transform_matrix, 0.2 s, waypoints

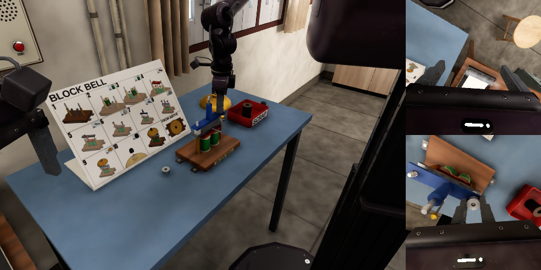R 356 -195 972, 0 0 -100, 15 -99 0, 24. L 451 441 1157, 0 0 -100, 0 100 0, 110. Base. Camera 180 572 1382, 25 -79 -56, -96 -29 0
right matrix: 0.989 0.147 0.001 0.356 0.147 -0.989 -0.001 -0.195 0.001 0.001 -1.000 0.972; gripper: 0.024
left matrix: -1.000 0.000 -0.002 0.451 0.000 1.000 -0.002 0.441 0.002 -0.002 -1.000 1.157; gripper: 0.110
base: 0.000 0.000 0.000

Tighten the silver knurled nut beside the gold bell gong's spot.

right matrix: 0.945 -0.326 -0.001 0.356 -0.326 -0.945 -0.002 -0.195 0.000 0.002 -1.000 0.972; gripper: 0.014
left matrix: -1.000 0.000 -0.001 0.451 0.000 1.000 -0.001 0.441 0.001 -0.001 -1.000 1.158
